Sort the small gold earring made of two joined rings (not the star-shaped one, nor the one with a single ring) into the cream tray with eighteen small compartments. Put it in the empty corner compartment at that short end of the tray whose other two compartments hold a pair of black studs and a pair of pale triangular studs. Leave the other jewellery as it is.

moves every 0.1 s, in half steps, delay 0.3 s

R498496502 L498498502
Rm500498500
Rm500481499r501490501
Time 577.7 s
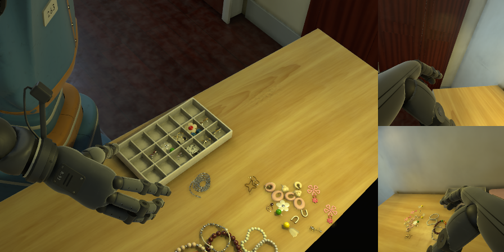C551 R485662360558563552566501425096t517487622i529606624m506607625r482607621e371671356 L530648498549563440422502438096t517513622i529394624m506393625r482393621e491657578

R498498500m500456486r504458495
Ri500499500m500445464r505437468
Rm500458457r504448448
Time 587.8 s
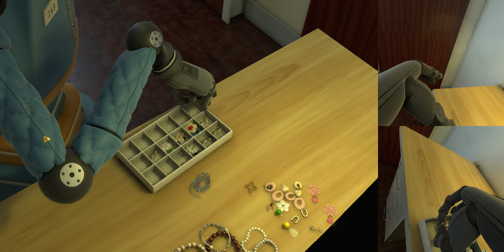C551 R511709437500600500600500496000t517535608i524553609m506545565r487542558e453680369 L530648498549563440422502438096t517513622i529394624m506393625r482393621e491657578

hold
hold
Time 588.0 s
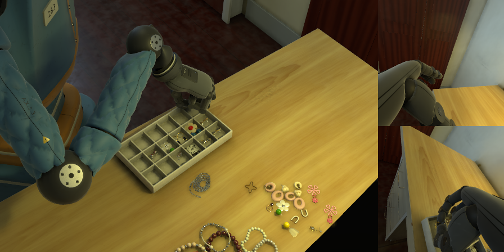C551 R511711438500600500600500496000t517535608i524553609m506545565r487542558e452680369 L530648498549563440422502438096t517513622i529394624m506393625r482393621e491657578

Rt501504498
Rt501502499i500499499m500499502r500499501
Rt500499500i500505500m500500505r500499505
Rt500496500i501508500m500500506r500499505
Ri501509500m500500506r500500506
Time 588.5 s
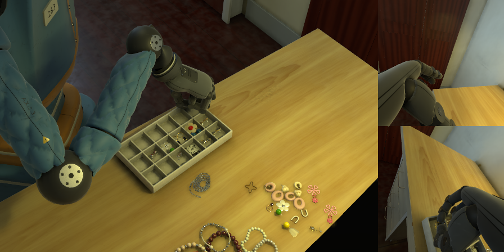C551 R511710438500600500600500496000t517535608i524553609m506545565r487542558e452680369 L530648498549563440422502438096t517513622i529394624m506393625r482393621e491657578

Ri500505500m500500505r500499504
hold
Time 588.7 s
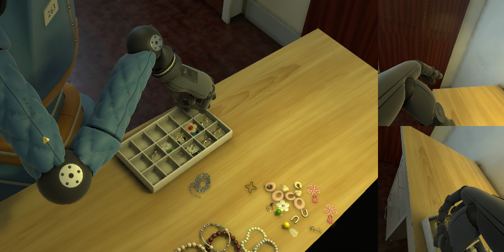C551 R511710438500600500600500496000t517535607i525554609m506544567r487541560e452680369 L530648498549563440422502438096t517513622i529394624m506393625r482393621e491657578

Rm500500502
R498496498r500500501
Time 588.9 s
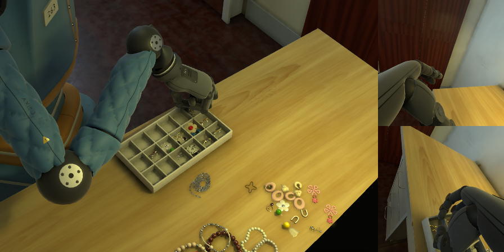C551 R511710438500600500600500496004t517532607i525560609m506544572r487541564e452680369 L530648498549563440422502438096t517513622i529394624m506393625r482393621e491657578

R498480498
R498458498502500500500
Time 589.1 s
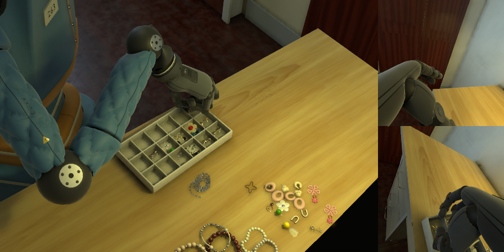C551 R511710438500600500600500496006t517531608i525562609m506544575r487540566e452680369 L530648498549563440422502438096t517513622i529394624m506393625r482393621e491657578

R497442495511500496500
R496436489521500494500
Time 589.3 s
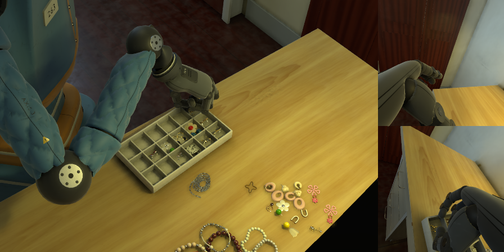C551 R511709437500600500600500496006t517530608i525562609m506544575r487540567e453680369 L530648498549563440422502438096t517513622i529394624m506393625r482393621e491657578

R495444485527500492500
R493456485531500490500
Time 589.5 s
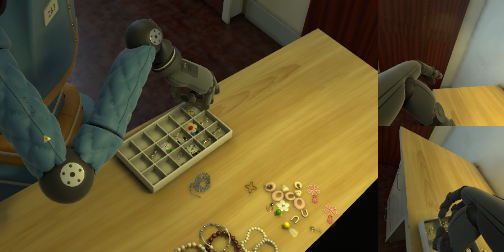C551 R511705437500600502600500496006t517530608i525562609m506544575r487540567e453679369 L530648498549563440422502438096t517513622i529394624m506393625r482393621e491657578

R493464485531500490500
R492466483529500490500e448496464
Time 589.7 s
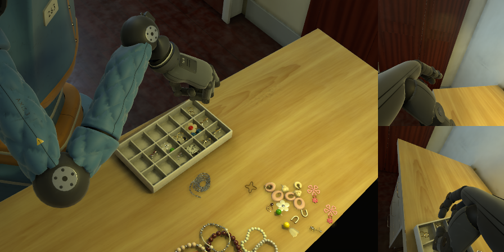C551 R510696436504599514600497496006t517530608i525562609m506544575r487540567e450676363 L530648498549563440422502438096t517513622i529394624m506393625r482393621e491657578

R492466481529500490500
R492468481529500490500
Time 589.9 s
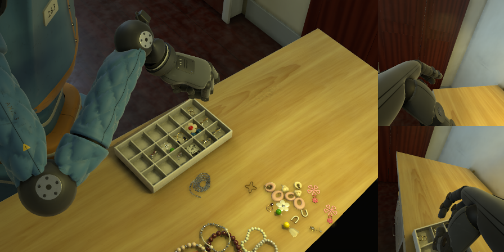C551 R510693435507597523600494495006t517530608i525562609m506544575r487540567e448675361 L530648498549563440422502438096t517513622i529394624m506393625r482393621e491657578

R492468481527500492500
R492468479523500493500
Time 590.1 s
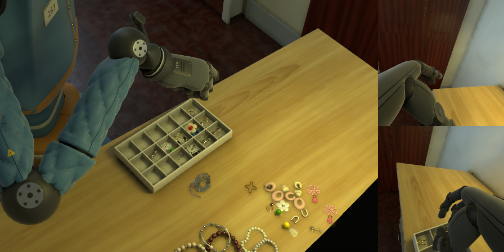C551 R509689433511593536599490494006t517530608i525562609m506544575r487540567e439674354 L530648498549563440422502438096t517513622i529394624m506393625r482393621e491657578

R492470479515500495500
R492476483509500496500
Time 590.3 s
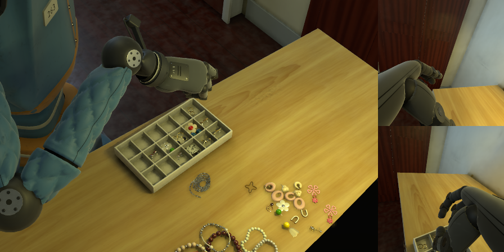C551 R509686432514589543599488493006t517530608i525562609m506544575r487540567e436673352 L530648498549563440422502438096t517513622i529394624m506393625r482393621e491657578

R494486491
hold
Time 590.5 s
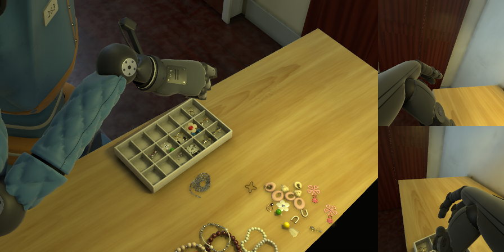C551 R508682429516585551599486492006t517530608i525562609m506544575r487540567e429669347 L530648498549563440422502438096t517513622i529394624m506393625r482393621e491657578

hold
hold
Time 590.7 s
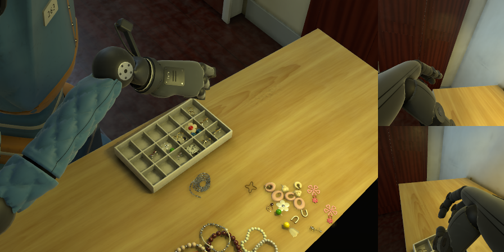C551 R508681428517584552599485492006t517530608i525562609m506544575r487540567e428668346 L530648498549563440422502438096t517513622i529394624m506393625r482393621e491657578

hold
R498496500
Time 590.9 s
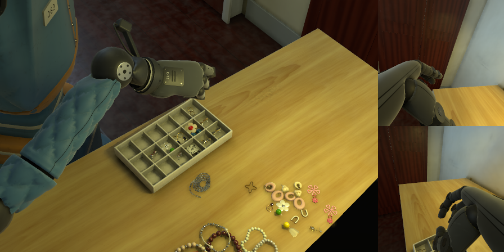C551 R507681428517584552599485492006t517530608i525562609m506544575r487540567e427667346 L530648498549563440422502438096t517513622i529394624m506393625r482393621e491657578

hold
hold
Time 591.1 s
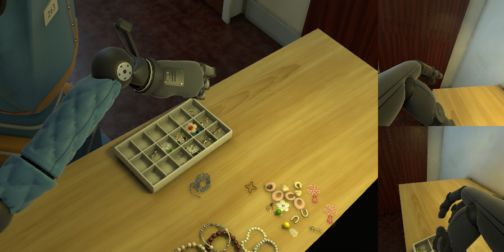C551 R507681428517584552599485492006t517530608i525562609m506544575r487540567e427667346 L530648498549563440422502438096t517513622i529394624m506393625r482393621e491657578

hold
hold
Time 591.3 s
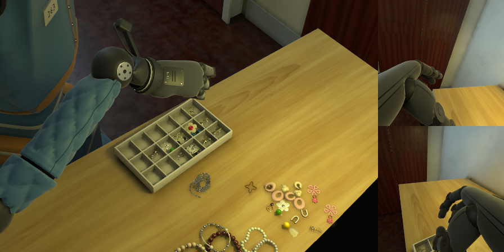C551 R507681428517584552599485492006t517530608i525562609m506544575r487540567e427667346 L530648498549563440422502438096t517513622i529394624m506393625r482393621e491657578

hold
hold
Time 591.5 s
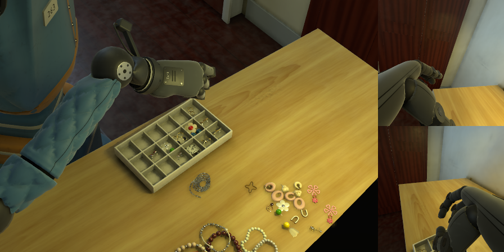C551 R507680428517584552599485492006t517530608i525562609m506544575r487540567e427667346 L530648498549563440422502438096t517513622i529394624m506393625r482393621e491657578

done
